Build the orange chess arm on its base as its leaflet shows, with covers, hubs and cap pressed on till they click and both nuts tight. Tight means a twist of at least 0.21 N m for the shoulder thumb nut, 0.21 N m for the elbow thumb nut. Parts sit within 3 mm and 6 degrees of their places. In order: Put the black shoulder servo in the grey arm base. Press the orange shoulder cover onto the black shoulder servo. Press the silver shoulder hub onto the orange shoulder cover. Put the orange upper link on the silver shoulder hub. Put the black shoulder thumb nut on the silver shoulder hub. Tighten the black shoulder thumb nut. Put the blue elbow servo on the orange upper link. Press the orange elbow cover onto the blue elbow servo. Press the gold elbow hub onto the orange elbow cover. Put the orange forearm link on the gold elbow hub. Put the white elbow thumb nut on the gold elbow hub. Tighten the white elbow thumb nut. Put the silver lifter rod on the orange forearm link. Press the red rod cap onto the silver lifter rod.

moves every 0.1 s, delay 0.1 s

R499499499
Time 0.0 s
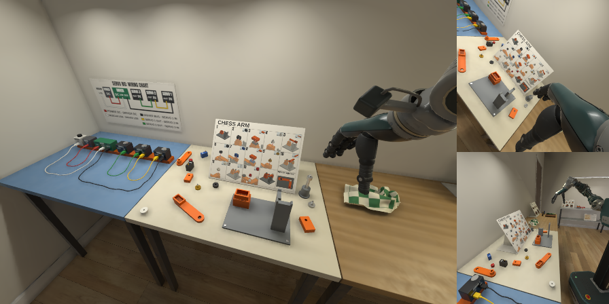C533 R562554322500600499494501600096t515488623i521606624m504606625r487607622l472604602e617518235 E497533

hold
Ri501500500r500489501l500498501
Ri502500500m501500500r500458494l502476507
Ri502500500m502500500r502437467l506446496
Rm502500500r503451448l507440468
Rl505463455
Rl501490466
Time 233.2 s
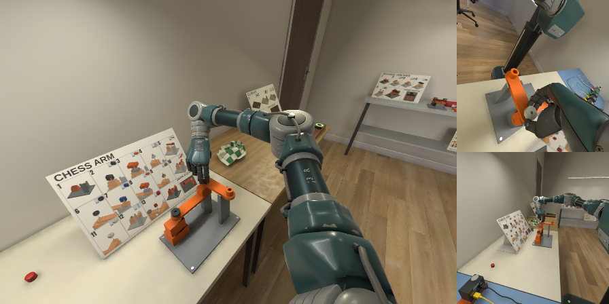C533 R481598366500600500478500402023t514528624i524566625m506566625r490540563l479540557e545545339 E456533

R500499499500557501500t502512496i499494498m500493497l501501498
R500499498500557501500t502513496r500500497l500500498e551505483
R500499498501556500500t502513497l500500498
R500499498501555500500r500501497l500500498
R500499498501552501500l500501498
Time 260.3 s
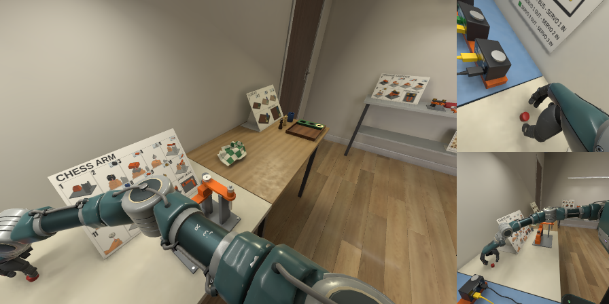C533 R358633305501600499401501515043t515518625i523575626m506575626r490540566l478539560e464569309 E456533

R501499500
hold
hold
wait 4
R502500500
hold
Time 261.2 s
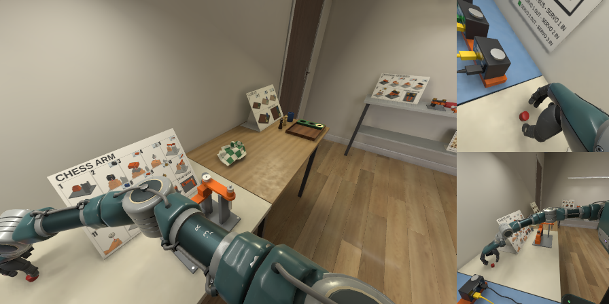C533 R358633305500600499401501515043t515518625i523575626m506575626r490540566l478539560e464569309 E456533

R501500499
hold
hold
R501504499t500505500i500495500m500495500
R501509499t500506500i500494500e499511496
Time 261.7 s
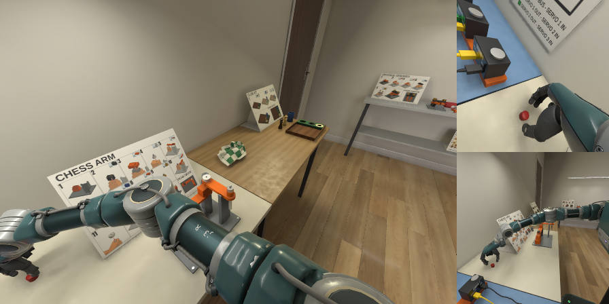C533 R359633305500600499401501515042t515518625i523575626m506575626r490540566l478539560e464569309 E456533

R501512499t500506500i500494500m500494500e499515495
R501512499t500505500i500494500m500494500e499514495
R501510499t500505500i500494500m500494500
R501506499t500505500i500494500m500494500
Rt500505500i500494500m500494500
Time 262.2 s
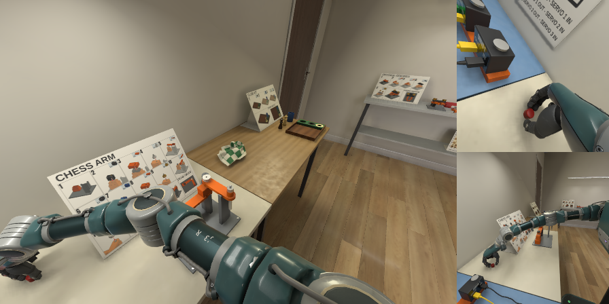C533 R359639305501600499401501515022t515527625i523564626m506564626r490540566l478539560e464575308 E456533

Rt500505500i500494500m500494500
R501500499t500503500i500493500m500494500
Rt501506499i500497499m500498499
Rt502515495i499494497m499495497r500501498l501501498
Rt503524492i498491496m499491495r500500497l501500497
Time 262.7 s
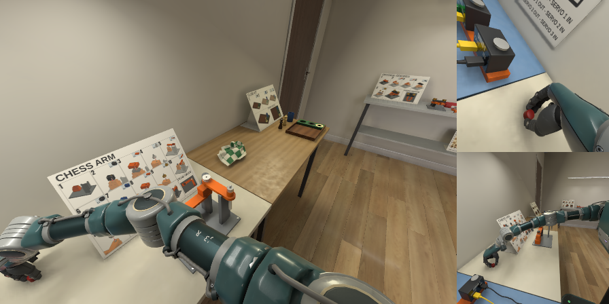C533 R359639305500600499401501515015t515530625i524560626m506560626r490540565l479539559e464575308 E456533

Rt502524491i498489496m499490495r500500497l501500497
Rt502523492i498487496m500488495r500500497l501500497
Rr500500497
Ri497487495r500500497l500500498
R500498499r500500497l500500498
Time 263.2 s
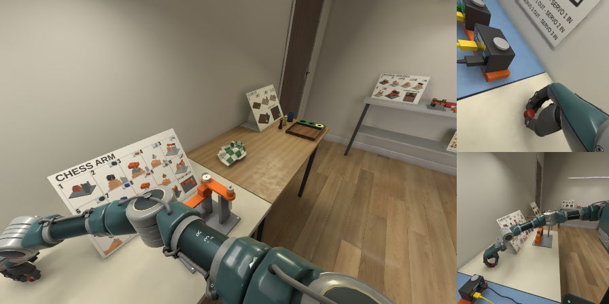C533 R359639305500600499401501515013t515531624i525559626m507560625r490540561l479539555e464575308 E456533

R501490499
R503479499r500501498l500501498
R511465500500501499500
R520456501499502498500
R536458503499503498500r500501499l500501499e527473533
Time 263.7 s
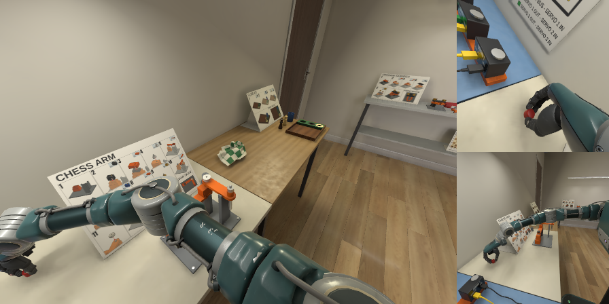C533 R362629305501600499401501516013t515531624i524559626m507560626r490541558l479540552e466571311 E456533

R551467504499503498500e540476539
R561477505499503497500e549481539
R564483506498503497500t504524492r499501499l500501499e550486534
R565488505498503496500
R564488505498503496500
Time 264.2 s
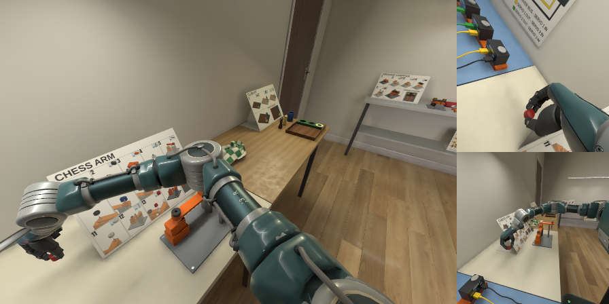C533 R389614308504600498402504521013t515531625i524559626m507560625r490542557l478542551e487559330 E456533

R564488505499502497500
R564487506499502497500
R565487507499503496500e556490512
R564486508499503496500e558490508
R563486510499503497500e562492504
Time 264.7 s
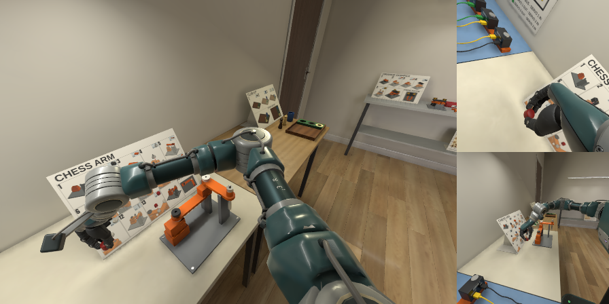C533 R426607313509600496404509527013t515531625i524559626m507560625r490542556l478542551e522554341 E456533

R562486514499503497500e564494499
R561485517499503496500e563496494
R560485520499503496500e565498489
R558483524499503497500e564500484
R557483527499503497500e560500479
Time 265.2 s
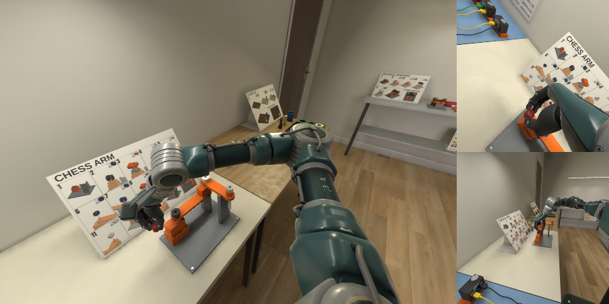C533 R458600323512599494406514532013t515531625i524559626m507560625r490542556l478542551e555553337 E456533

R556483530499502496500
R554483532499503496500
R553482534499503497500
R552482534500503497500
R549483532500503497500
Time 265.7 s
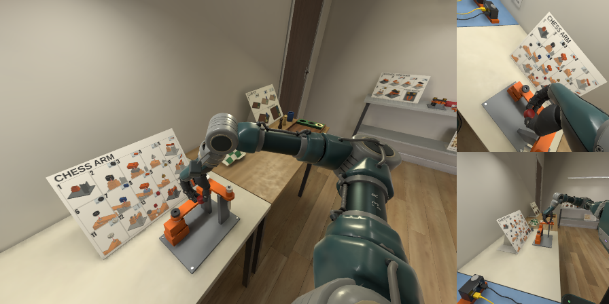C533 R483591338516598492408518536013t515531625i524559626m507560625r490542556l478542551e576554327 E456533

R543485528500502497500
R531491520500501498500
R518497511500501498500
R507500504
hold
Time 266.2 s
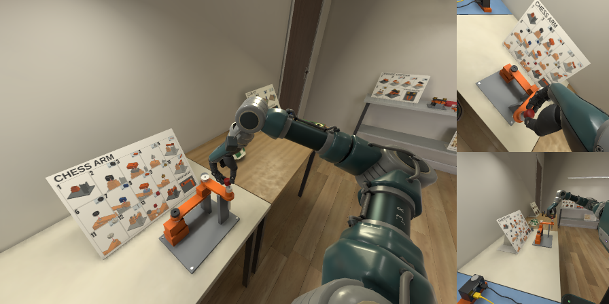C533 R500587350520598491410521538013t515531625i524559626m507560625r490542556l478542551e586556319 E456533

R500499499
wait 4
R499499498
hold
R499499498
hold
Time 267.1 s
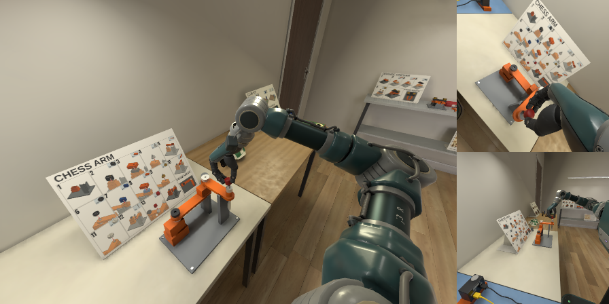C533 R500586350520598491410522539013t515531625i524559626m507560625r490542556l478542551e586556319 E456533

hold
R499501498501500500500
R499503497502500500500
R499504497
R500504498
hold
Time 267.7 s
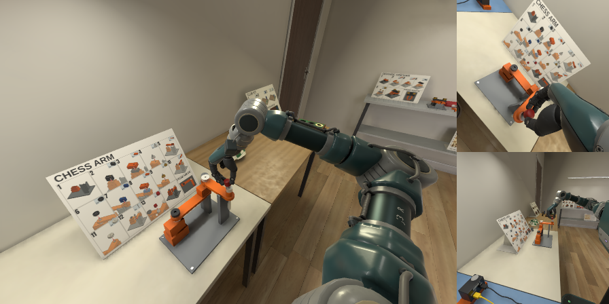C533 R500588349520598493410521539013t515531625i524559626m507560625r490542556l478542551e586556318 E456533

R501501498
R501500498
R502500498
R503501497
R504501497500500501500
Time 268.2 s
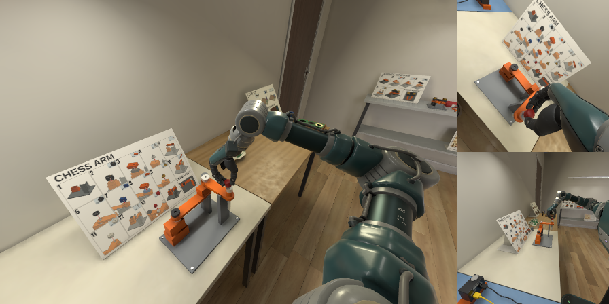C533 R500588349520598493410521539013t515531625i524559626m507560625r490542556l478542551e587556318 E456533

R503501497502500504500
R502500497504500508500
R502501497505500511500
R502501498505500512500
R501501498504500508500
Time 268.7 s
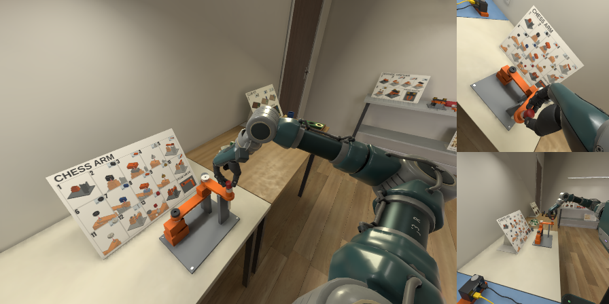C533 R501589349506600499408505540013t515531625i524559626m507560625r490542556l478542551e594558310 E456533

hold
R499499499500500501500
hold
hold
R500502499501500501500e502504496
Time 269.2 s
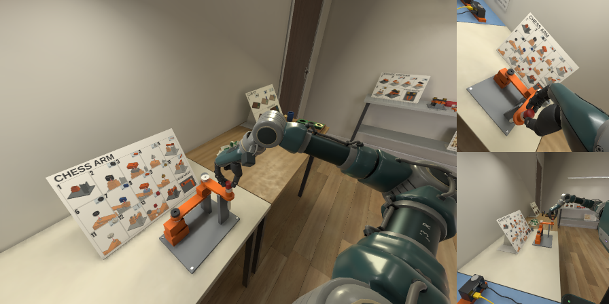C533 R501589349502600500408502540013t515531625i524559626m507560625r490542556l478542551e595559309 E456533

R500505499501500502500e505505494
R500509498e503504495
R500511498
R500511499
R500508499
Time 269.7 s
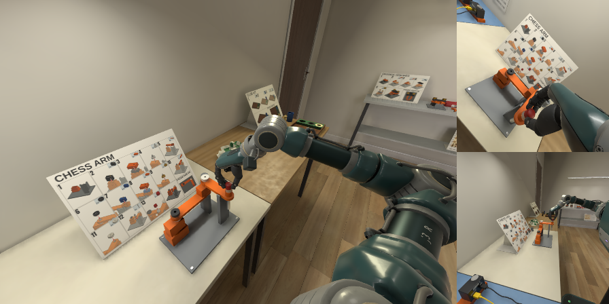C533 R501592350500600502408499540012t515531625i524558625m507559625r490542556l478542551e596560308 E456533

R500502499t504524491m499491496r500501499
R500498499
R500498499
hold
R499499498
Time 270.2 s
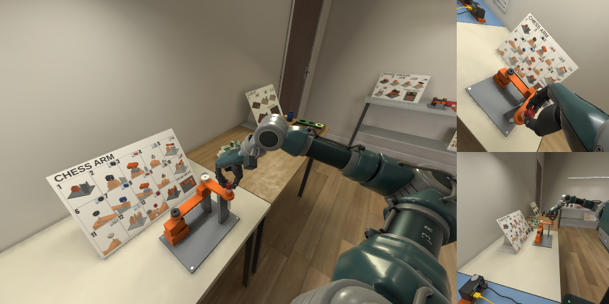C533 R501591349500600501408500540013t516531624i524559625m506559625r490543556l478542551e596560307 E456533

hold
hold
R500498498t502518494i498490497m500493497
Rt500506498i499497499m500497499
R499498499t500499500i500501500m500501500
R499498499t500499500m500501500
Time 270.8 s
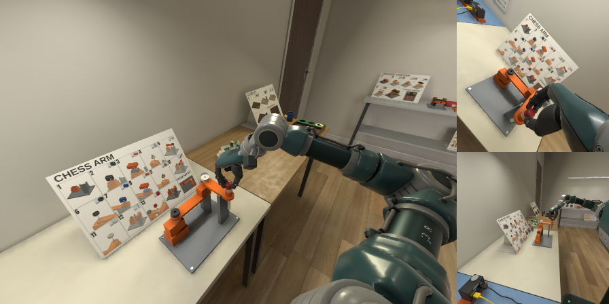C533 R501591349501600501408500540014t516531625i524560626m506560625r490543556l478542551e596560308 E456533

R500498499t500499500i500502500m500502500
R500496498t500499500i500502500m500502500
R500491498t500495500i500507500m500506500r500499501l500499501
R500485498t500491500i500511500m500511500r500499502l500500503
R501477494t500487499i499515499m500515500r500500505l500499503
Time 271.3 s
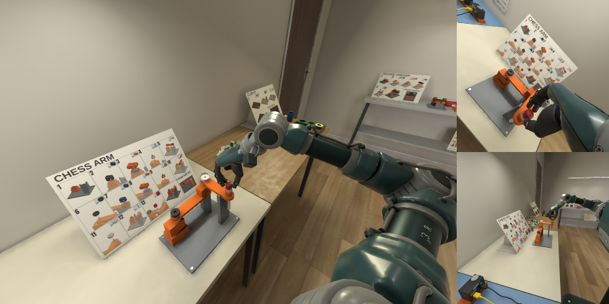C533 R501589349501600501408500540022t516527625i524564626m506564625r490542556l478542551e596560308 E456533

R503469489t499487499i499514499m500514500r500499504l501498506
R504466485t499492500r500498507l501499503
R505468484i500504500r500499505l500500503
R504476487r500500504l500500502
R502484491r500500502
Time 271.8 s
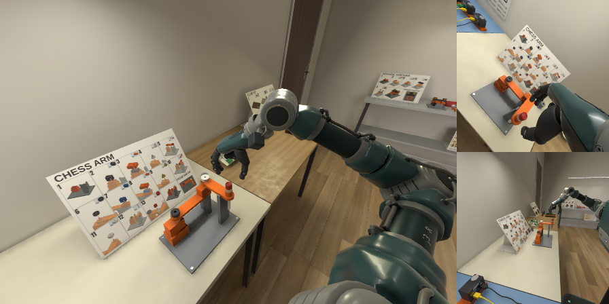C533 R503573343500600501408500540055t515512624i524582625m506581625r490540565l478540557e595559309 E456533

R501492495
hold
Rl501499501
hold
hold
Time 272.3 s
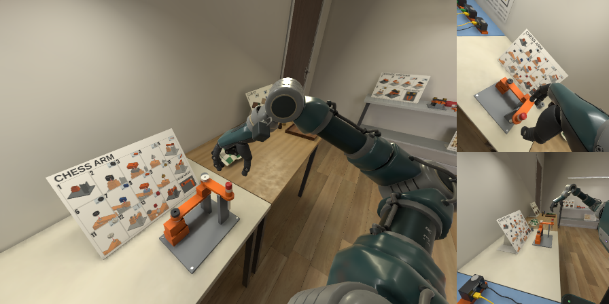C533 R504570342501600501408500540055t515512625i524582625m506582625r490540566l479539559e594559310 E456533

hold
hold
hold
hold
hold
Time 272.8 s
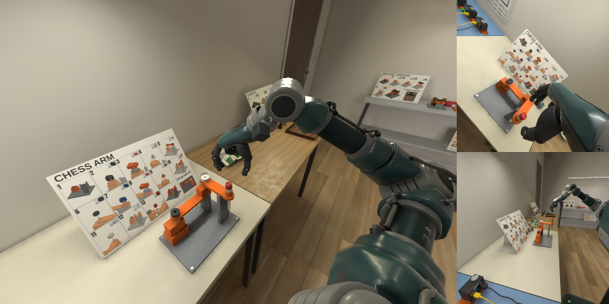C533 R504570342501600501408500540055t515512625i524582625m506582625r490540566l479539559e594559310 E456533

done
